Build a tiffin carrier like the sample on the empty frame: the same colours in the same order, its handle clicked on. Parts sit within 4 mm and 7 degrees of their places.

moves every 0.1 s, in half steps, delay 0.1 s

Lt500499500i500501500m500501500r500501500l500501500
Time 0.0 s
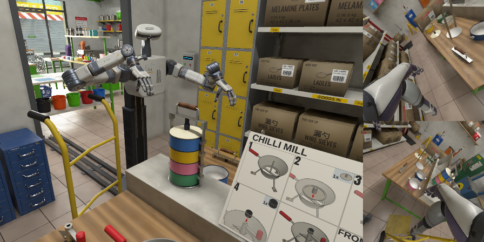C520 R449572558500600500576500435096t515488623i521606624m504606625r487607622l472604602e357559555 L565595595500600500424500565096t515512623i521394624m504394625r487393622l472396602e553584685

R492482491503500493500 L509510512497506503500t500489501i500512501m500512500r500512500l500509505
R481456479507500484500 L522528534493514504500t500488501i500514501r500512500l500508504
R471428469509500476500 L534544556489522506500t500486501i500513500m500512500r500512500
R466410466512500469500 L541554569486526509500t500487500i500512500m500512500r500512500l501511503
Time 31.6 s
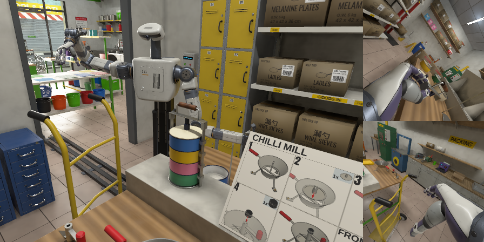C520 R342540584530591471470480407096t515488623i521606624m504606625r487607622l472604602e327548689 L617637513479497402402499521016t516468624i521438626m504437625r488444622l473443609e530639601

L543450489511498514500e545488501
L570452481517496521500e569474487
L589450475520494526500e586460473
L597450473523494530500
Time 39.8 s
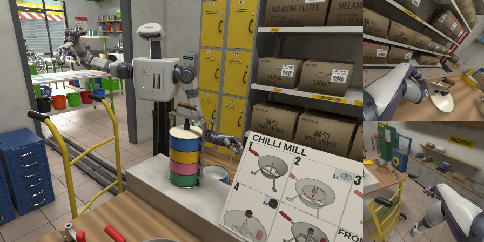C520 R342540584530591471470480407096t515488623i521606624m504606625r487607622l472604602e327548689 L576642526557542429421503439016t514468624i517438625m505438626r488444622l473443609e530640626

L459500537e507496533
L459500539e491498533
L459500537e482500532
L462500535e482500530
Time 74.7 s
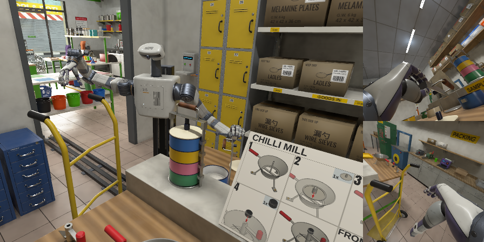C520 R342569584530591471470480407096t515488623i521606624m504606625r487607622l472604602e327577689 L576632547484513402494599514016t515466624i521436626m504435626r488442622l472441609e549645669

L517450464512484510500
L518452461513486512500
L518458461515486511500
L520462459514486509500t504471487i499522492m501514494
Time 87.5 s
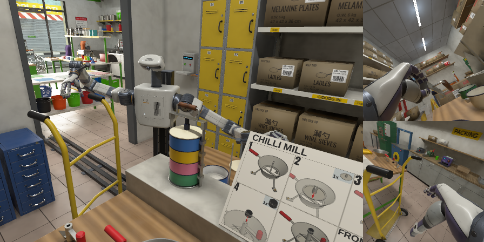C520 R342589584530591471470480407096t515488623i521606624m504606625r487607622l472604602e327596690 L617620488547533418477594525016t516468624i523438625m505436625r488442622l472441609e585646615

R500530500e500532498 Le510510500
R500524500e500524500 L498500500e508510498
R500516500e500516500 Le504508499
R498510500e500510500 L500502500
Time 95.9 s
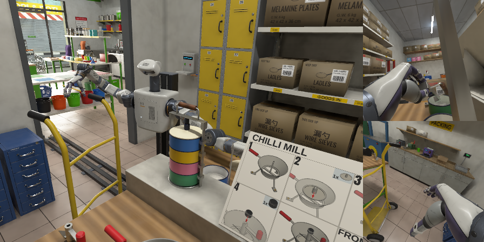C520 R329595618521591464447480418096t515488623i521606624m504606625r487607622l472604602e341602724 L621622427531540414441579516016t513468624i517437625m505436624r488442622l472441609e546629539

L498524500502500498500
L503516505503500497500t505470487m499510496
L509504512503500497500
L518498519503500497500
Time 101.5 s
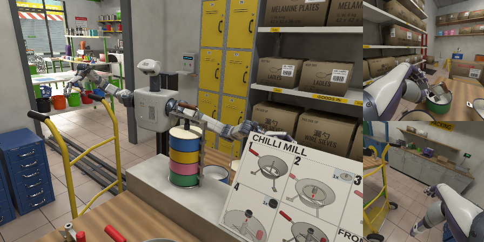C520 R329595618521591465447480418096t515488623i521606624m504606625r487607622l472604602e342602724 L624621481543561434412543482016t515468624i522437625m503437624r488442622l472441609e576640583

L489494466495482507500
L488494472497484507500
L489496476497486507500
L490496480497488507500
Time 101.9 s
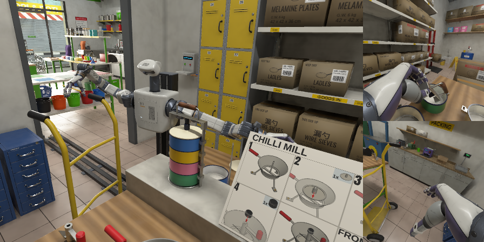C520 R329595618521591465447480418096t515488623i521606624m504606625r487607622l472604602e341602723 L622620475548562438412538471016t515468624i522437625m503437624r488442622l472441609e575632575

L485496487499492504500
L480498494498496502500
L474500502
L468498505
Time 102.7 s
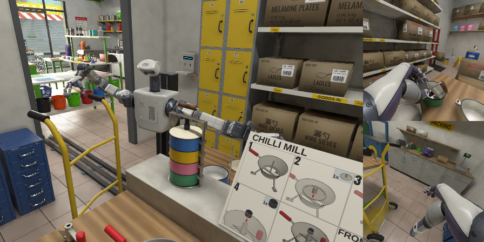C520 R329595618521591465447480418096t515488623i521606624m504606625r487607622l472604602e341602723 L611620475549562439413536467016t516468624i522437625m503437624r488442622l472441609e575631573

L479496507i498521491
L491492504502504498500
L503488503503508495500e504500509
L511484504503510493500
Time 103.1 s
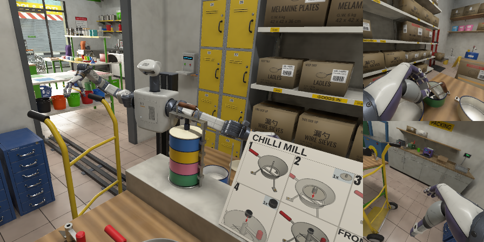C520 R328595618521591465447480418096t515488623i521606624m504606625r487607622l472604602e341602724 L609619476549562439413538469016t516468624i524438625m503437624r488442622l472441609e575631574

L509482504502512491500
L505482505502512489500
L502482508503514487500
L500482510503516485500
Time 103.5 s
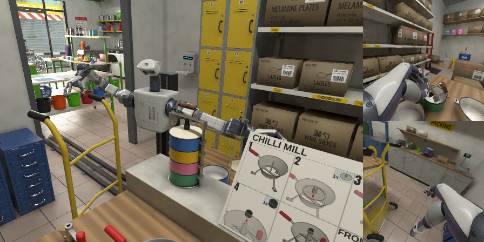C520 R329595618521591464447480418096t515488623i521606624m504606625r487607622l472604602e342602724 L610615477547560436413545478016t516468624i524438625m503437624r488442622l472441609e576634577

L499482515503516485500
L499484515501516485500
L499490515501516485500
L499496515503516483500
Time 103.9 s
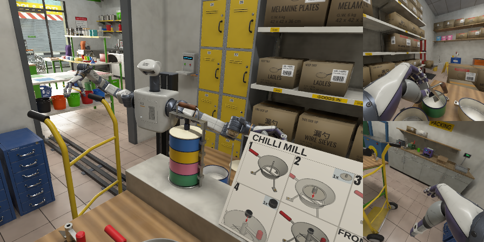C520 R328595618521591464447480418096t515488623i521606624m504606625r487607622l472604602e342602724 L610612480546557432416554489016t516468624i524438625m503437624r488442622l472441609e576639582

L499498516502516481500
L500500518502514481500
L500504518501514484500
L498504519501514484500
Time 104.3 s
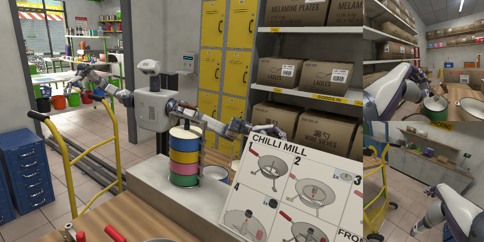C520 R329595618521591464447480418096t515488623i521606624m504606625r487607622l472604602e342602724 L610612483545553428423564498016t516468624i524438625m503437624r488442622l472441609e576644590

L498504519503516483500e501516545
L500504518503516483500e501512545
L500504520502514481500e499516545
L500506520502514481500e499514543
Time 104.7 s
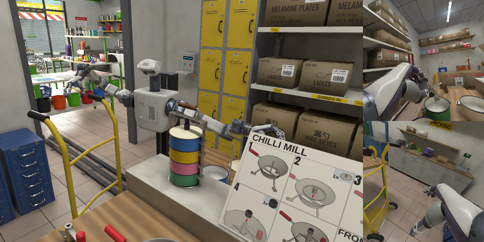C520 R329595618521591464447480418096t515488623i521606624m504606625r487607622l472604602e342601724 L610613487544548424432573507016t516468624i524438625m503437624r488442622l472441609e577648599

L500504518503514483500
L500504518501514484500
L500504520501516484500
L500506520503516483500
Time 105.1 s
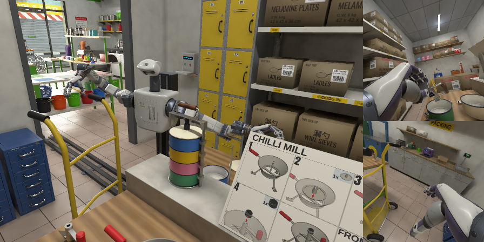C520 R329595618521591464447480418096t515488623i521606624m504606625r487607622l472604602e342602724 L610613490542545421441580514016t516468624i524438625m503437625r488442622l472441609e576649605

L500504520503514483500e493512536
L500504518503514483500e488520529
L499504516501514484500
L499504516501514485500t507468487i496522491m501509497
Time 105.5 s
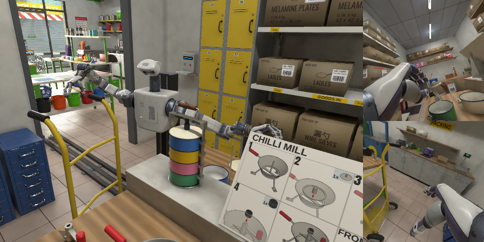C520 R328595618521591464447480418096t515488623i521606624m504606625r487607622l472604602e342601724 L609614494538541417455586522016t516468624i524438625m503437625r488442622l472441609e575652614

L501502516501512487500
L501502514501510487500
L500502510500508490500t504469487
L500502508500506492500
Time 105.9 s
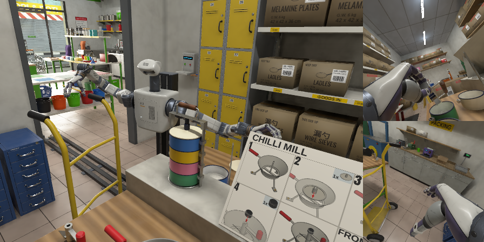C520 R329595618521591464447480418096t515488623i521606624m504606625r487607622l472604602e342601724 L609615497536539415464590526015t520467624i519436626m504439624r488442622l472441609e574651620

Lt500470486m501506497
hold
hold
hold
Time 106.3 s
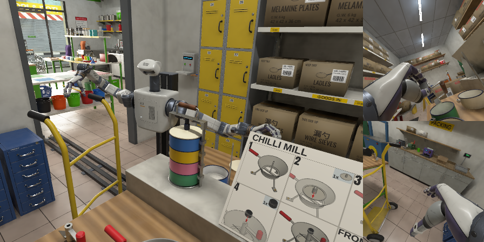C520 R329595618521591464447480418096t515488623i521606624m504606625r487607622l472604602e342601724 L609615497535538415466590527015t518467624i519436626m505438624r488442622l472441609e574651621

R500498500 Lt500470487
R500496500
R500490500e500490500 Le496498501
R500484500e500482502 Le492496502
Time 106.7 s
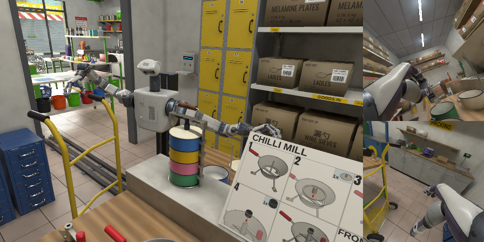C520 R329594618521591465447480418096t515488623i521606624m504606625r487607622l472604602e341602723 L609615497535538415466590527016t516467624i519436626m505437625r488442622l472441609e574651621

R500478500e502476502 L500502502e488496501
R500476500e500474502 Lm500509496e486498501
R500470500e500470500 Le485496499
R500466500e500466500 Le483494497
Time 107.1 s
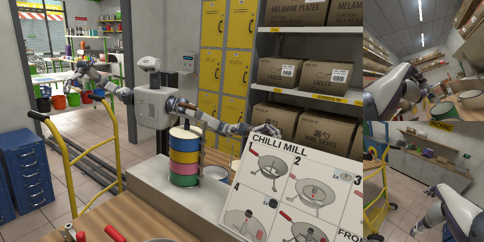C520 R329589618521591464447480418096t515488623i521606624m504606625r487607622l472604602e341597723 L609615498535538415466590527016t515467624i519436626m504436625r488442622l472441609e572650621

R498464500e500462500 Le479494498
R498460500e500458502 Le477492497
R500458500e502456502 Le475492497
R500456500e500456500 Le475492497
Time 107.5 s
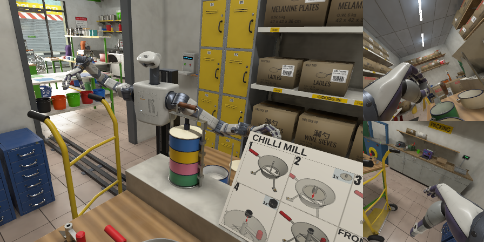C520 R328580618521591464447480418096t515488623i521606624m504606625r487607622l472604602e341587723 L610615498535538415466590527016t515467624i519436626m504436625r488442622l472441609e567648621

R500454500e500456498 Le474490495
R500454500e498458498 Le474490495
R500454500e498458498 Le474488495
R500456500e500458500 Le472488494
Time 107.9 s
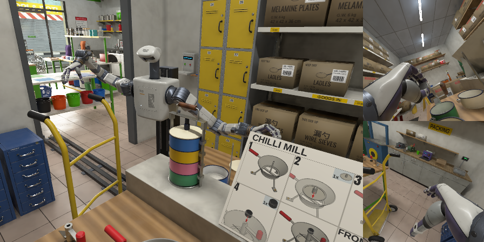C520 R329570618521591465447480418096t515488623i521606624m504606625r487607622l472604602e341578723 L610615498535538415466590527016t515467624i519437626m504436625r488442622l472441609e562646620

R500458500e502456502 Le472486492
R500460502e503456503 L500500500e470486492
R500462502e503456503 Le472486492
R498466500e503462503 Le476488493
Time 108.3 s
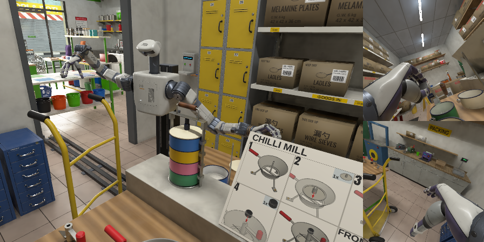C520 R329562618521591464447480418096t515488623i521606624m504606625r487607622l472604602e341569723 L609615498535538415466590527016t515467624i519437626m504436625r488442622l472441609e556642619

R498472500e500470500 Le480490494
R500476500e500476500 L498498500t502471488i501524490m500509497e483490496
R500480500e500480500 Le487492495
R500486500e500486500 L500498500
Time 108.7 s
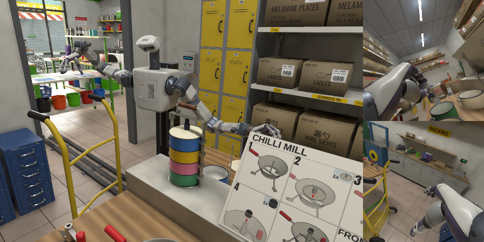C520 R329557618521591464447480418096t515488623i521606624m504606625r487607622l472604602e341565724 L609615497535538415466590527016t514467624i521437626m504436625r488442622l472441609e553641618

R500490500e500492502 Lt504470487i498521491m500511496
Re500494500
Lt507469487
hold
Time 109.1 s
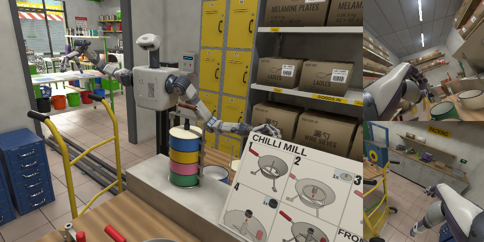C520 R329556618521591465447480418096t515488623i521606624m504606625r487607622l472604602e342562724 L609615497535538415466590527016t512468624i521438625m504435626r488442622l472441609e552640617

hold
hold
L495498495500502500500 B500500502
L490498490 B500500504
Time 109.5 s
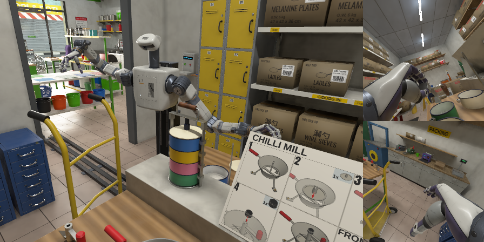C520 R329556618521591465447480418096t515488623i521606624m504606625r487607622l472604602e341562723 L609615497535539415466590527016t513468624i521438625m504435626r488442622l472441609e552640617

L484498485500504500500t508469487m501511495 B500500507
L479498480 B500500510
L472498475498506500500 B500500512
L467498468498506498500 B500500514
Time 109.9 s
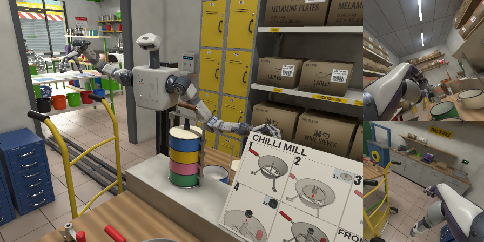C520 R330556614522591465449480416096t515488623i521606624m504606625r487607622l472604602e340562720 L609615498535539415466590527016t515468624i521438625m504436625r488442622l472441609e553640618

L464498465500508498500 B500500516
L459500462500508500500 B500500518
L456500458500508500500 B500500520
L453500455500508500500 B500500521
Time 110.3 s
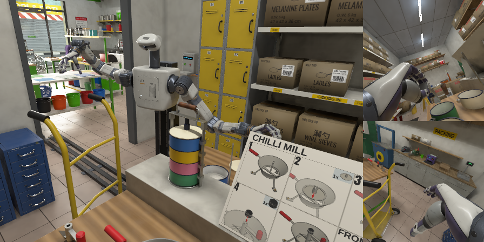C520 R332556607524591466454480414096t515488623i521606624m504606625r487607622l472604602e336562714 L609615498535538415467590527016t515468624i521438625m504436625r488442622l472441609e554641618

L451498453500510500500 B500500522
L449498452498510500500 B500500523
L449498452498510500500 B500500523
L449500452500510500500 B500500523
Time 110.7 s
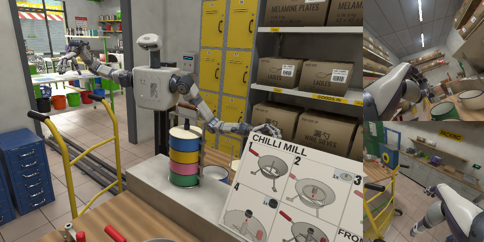C520 R335556598526591468460480411096t515488623i521606624m504606625r487607622l472604602e332562705 L610615498535538415466590527016t515468624i521438625m504436625r488442622l472441609e555642618

L449500452500510500500 B500500523
L449500452500510500500 B500500523
L451498453500510500500 B500500522
L454498457500508500500 B500500520
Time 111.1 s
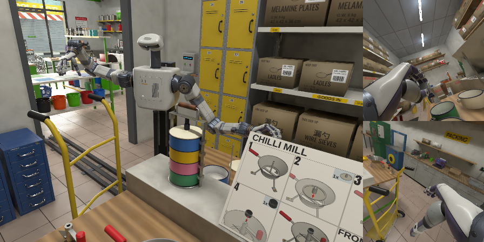C520 R339556590528591470466480408096t515488623i521606624m504606625r487607622l472604602e329562696 L610615498535539415466590527016t515468624i521438625m504436625r488442622l472441609e557643619

L459500462500508500500 B500500519
L461500463498508500500 B500500517
L467498468498508500500 B500500515
L469498472 B500500513
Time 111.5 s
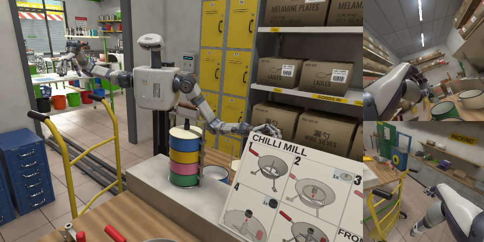C520 R343556584530591472471480406096t515488623i521606624m504606625r487607622l472604602e327562689 L610615498535538415466590527016t515468624i521438625m504437625r488442622l472441609e558644619

L475498477500504498500 B500500511
L480498482500504498500 B500500509
L487500488 B500500506
L492500493 B500500503
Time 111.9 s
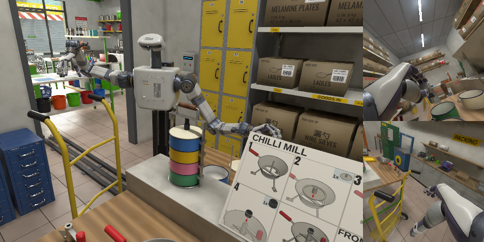C520 R345556580531591472473480406096t515488623i521606624m504606625r487607622l472604602e326562685 L610615498535538415467590527016t515468624i521438625m504437625r488442622l472441609e558644619

hold
hold
hold
hold
L488486501502504502500
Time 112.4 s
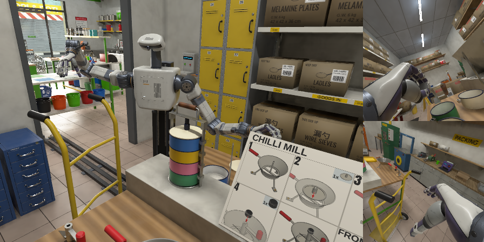C520 R345556580531591472474480406096t515488623i521606624m504606625r487607622l472604602e326562685 L610615498536538415467590527016t515468624i521438625m504437625r488442622l472441609e558644619

L475474499503510505500
L465464499506514509500
L459462501508514509500
L455456501508516509500
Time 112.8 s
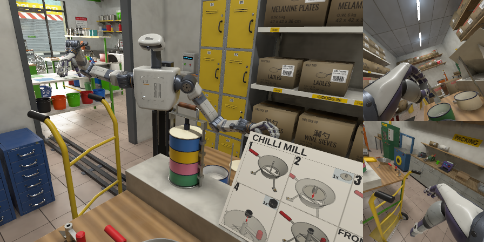C520 R345556580531591472474480406096t515488623i521606624m504606625r487607622l472604602e326562685 L605611498529542414465588531016t515468624i521438625m504437625r488442622l472441609e565639623

L454458504508518510500
L457466509509520512500
L461476517508520510500
L468488523504520507500
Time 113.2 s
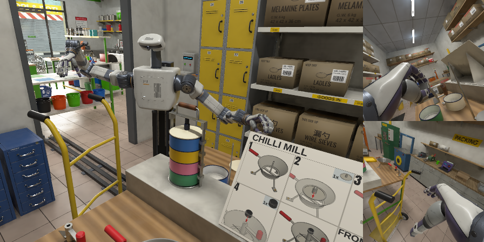C520 R345556580531591472474480406096t515488623i521606624m504606625r487607622l472604602e326562685 L594603499513550414463583542016t515468624i521438625m504437625r488442622l472441609e580623631

L477496525497520505500
L483504526493520504500
L487508527490520502500
L490514531488520503500
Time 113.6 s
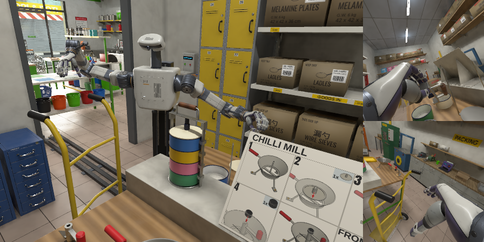C520 R345556580531591472474480406096t515488623i521606624m504606625r487607622l472604602e326562685 L590602503501549413466582546016t515468624i521438625m504437625r488442622l472441609e581620636

L493516532488520501500
L493520536488522501500m500509497
L494524538490522500500
L494526540490522502500
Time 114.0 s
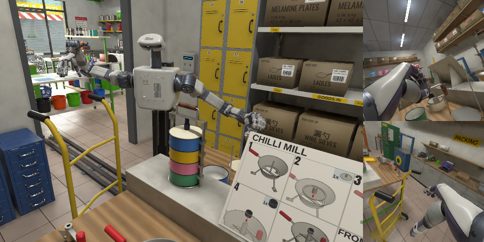C520 R345556580531591472474480406096t515488623i521606624m504606625r487607622l472604602e326562685 L587606511486541410473586543016t515468624i521438625m504437625r488442622l472441609e578619646

L494526538488520503500
L492528539488520503500
L491530537490520500500
L491528537490522500500
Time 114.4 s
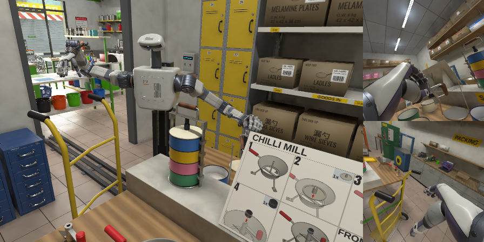C520 R345556580531591472474480406096t515488623i521606624m504606625r487607622l472604602e326562685 L585611518474535410477588541016t515468624i521438625m504437625r488442622l472441609e577619650

L490528537488522503500
L486534542489520504500
L481538545489516506500e475522518
L476542550490514508500
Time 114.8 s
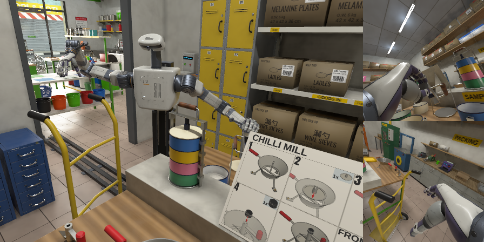C520 R345556580531591472474480406096t515488623i521606624m504606625r487607622l472604602e326562685 L582618527459527413482591536016t515468624i521438625m504437625r488442622l472441609e574621654

L471548553490514510500
L471550553490514510500
L468550552488514511500
L466550550488512511500
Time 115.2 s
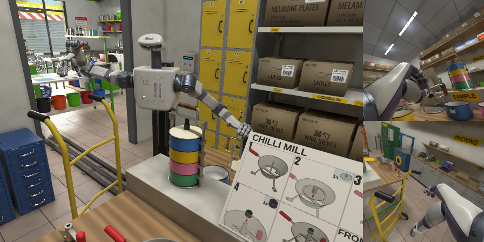C520 R345556580531591472474480406096t515488623i521606624m504606625r487607622l472604602e326562685 L576627538450517415479593532016t515468624i521438625m504437625r488442622l472441609e567626658

L465550548490512510500
L469548546490512510500
L472542543492512510500
L475536536493510508500
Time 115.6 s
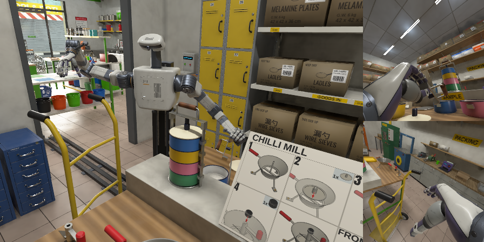C520 R345556580531591472474480406096t515488623i521606624m504606625r487607622l472604602e326562685 L569637548442507419474593526016t515468624i521438625m504437625r488442622l472441609e561630661

L480530529493510506500
L487518517
hold
hold
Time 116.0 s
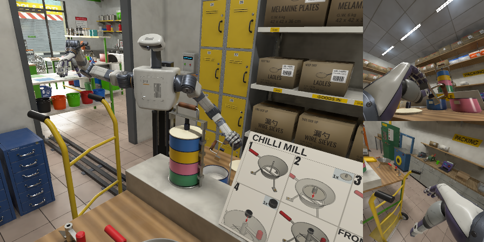C520 R345556580531591472474480406096t515488623i521606624m504606625r487607622l472604602e326562685 L566642554438502422472593524016t515468624i521438625m504437625r488442622l472441609e559632661

hold
L502504500501500506500
L504508501503498514500
L504512501504498518500
